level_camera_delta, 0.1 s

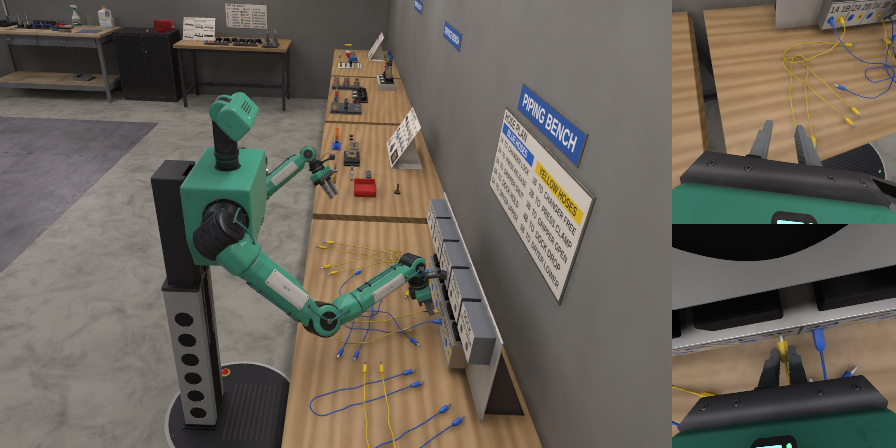R 374 1116 1355, 42 91 -1, -3 0 -100, 13. L 21 966 1954, 55 79 -28, -45 0 -89, 33. Base. Camera 1184, 2 50 87, 100 -3 0

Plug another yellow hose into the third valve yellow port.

R508499500500500499487 L501500500 B500500500
